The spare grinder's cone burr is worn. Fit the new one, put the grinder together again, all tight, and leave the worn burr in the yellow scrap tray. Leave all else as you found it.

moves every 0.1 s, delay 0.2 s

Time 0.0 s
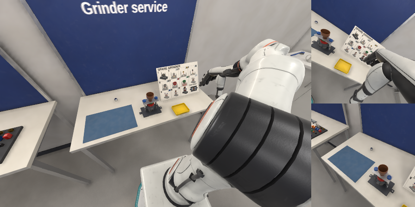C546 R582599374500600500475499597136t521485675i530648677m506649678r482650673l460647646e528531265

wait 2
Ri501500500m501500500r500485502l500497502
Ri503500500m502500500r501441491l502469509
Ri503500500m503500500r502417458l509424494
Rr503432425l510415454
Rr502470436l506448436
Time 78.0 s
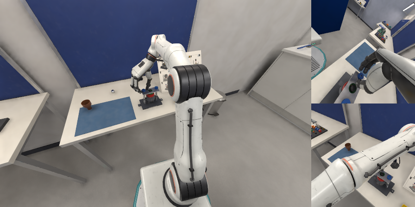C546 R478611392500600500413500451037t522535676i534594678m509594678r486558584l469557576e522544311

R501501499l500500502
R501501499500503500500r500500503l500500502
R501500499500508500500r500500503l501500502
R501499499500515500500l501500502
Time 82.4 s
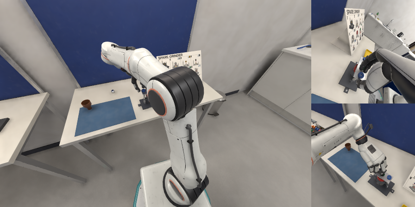C546 R478611392500600502597499524037t522537676i533595678m509595678r486557594l470555585e510538294

R501501499499518500500
R501501499499511500500
hold
R501500499499501500500
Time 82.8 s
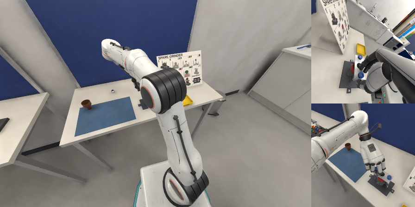C546 R478611392501600502600499493037t522537676i533595678m509595678r486557594l470555585e504544304

hold
hold
Rt500504501i500497501m500495500
hold
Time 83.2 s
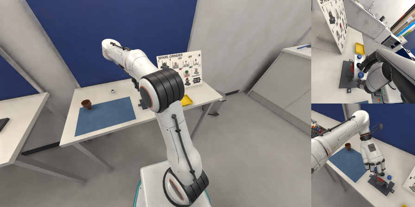C546 R478612392501600501600499490037t522537676i533595678m509595678r486557594l470555585e503545305

Rt500504500i500496500m500494500
Rt500506500i500494500m500494500
Ri500494500m500494500
Rt500505500i500494500m500494500
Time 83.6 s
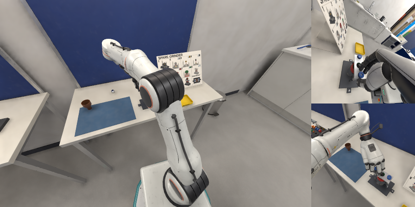C546 R478612392501600501600499490029t522541677i533592678m509590678r486557594l470555585e503545305

Rt499505500i500494500m500499500
Rt500505499i500497499m500497499
Rt501515495i499493497m499492496r500500497l500501497
Rt502520493i498491496m499489495r500500496l501501496
R501499499500497500500r500500496
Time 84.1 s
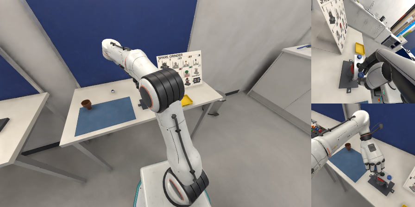C546 R478612392501600501600499490018t522546677i534586679m509585679r486557594l470555585e503545305

R501498499500492500500t501519494i498490497r500500496l501501496
R501498499500485500500i498489497r500500496
R501498499500478501500r500500496l500501497
R501498499500474501500t501520494m500489496r500501496l500501497
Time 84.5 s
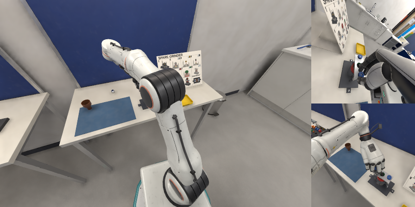C546 R478612392501600500600499496015t522548676i534586678m509584678r486557589l470556580e504544304

R501498499501474500500t502523492i498487496m500488495r500501496l500501497
R501498499501474500500t502526491i498486495m499487494r500501496l500501497
R501498499501474501500t502527490r499501496l500501497
R501499499501473501500
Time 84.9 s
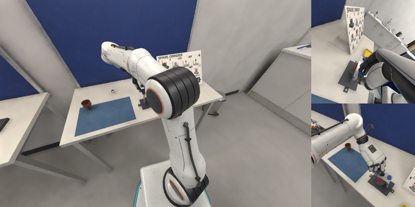C546 R478612392501600500595499531015t522548677i534585678m509584678r486558584l470558576e509539295

R501499499501474500500r499502498
R501499499501474500500
R501498500501474501500
R501498499501474501500
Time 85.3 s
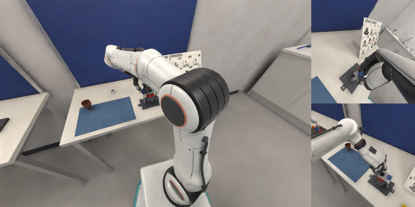C546 R477612392501600500578499563014t521548676i534585678m508584678r486559580l469559573e517534284

R501499499501474501500
R500499499500473501500
R500498500500474501500
R500498500501475501500
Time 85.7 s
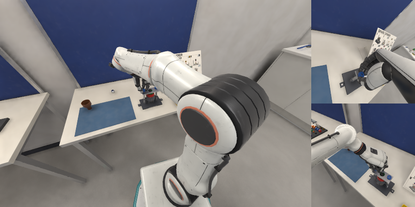C546 R477612392501600500543499590014t521548676i534585678m508584678r485560580l469559573e525532275

R500499499501475501500
R500499499501477501500
R500498499500480501500
R500499499500481501500
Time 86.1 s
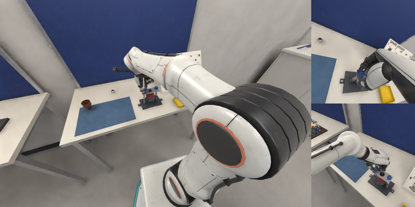C546 R477612392501600500505500600014t521548676i534584678m508584678r485560580l469559573e529532269

R499499500500482501500
R499499499500483501500
R499499499500484501500
R499499499499485501500
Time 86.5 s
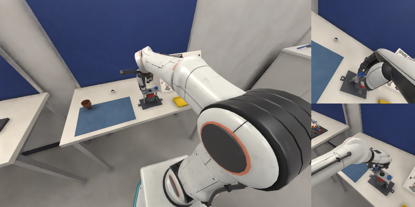C546 R477612392501600501475499597014t521548676i534584678m508584678r485560580l469559573e530532267

R499499499499485501500t505527490i497486495r500502499
R499499499499484501500
R500499499499483501500
R499499499500482501500
